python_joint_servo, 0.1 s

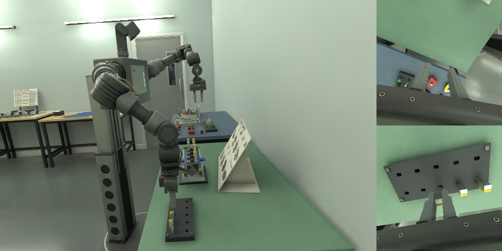R joints 77 62 -119 81 -49 0 99, 436 -550 72, 0 0 -100, 20 -98 0, 13. L joints 120 38 -119 123 -69 14 -78, 451 268 362, 0 0 -100, -93 -36 0, 36. Torso joints 886. Base. Camera 645 -1278 552, -17 96 -23, 98 16 -6
right.servo_j([1.337, 1.089, -2.070, 1.417, -0.855, -0.006, 1.722])
right.gripper.move(0.013)
left.servo_j([2.099, 0.665, -2.083, 2.145, -1.210, 0.252, -1.357])
left.gripper.move(0.036)
torso.move(0.886)
base.move(0.000, 0.000, 0.000)

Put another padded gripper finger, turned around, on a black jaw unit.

right.servo_j([1.467, 1.114, -2.106, 1.582, -0.942, -0.051, 1.596])
right.gripper.move(0.000)
left.servo_j([2.097, 0.666, -2.084, 2.145, -1.209, 0.250, -1.358])
torso.move(0.887)
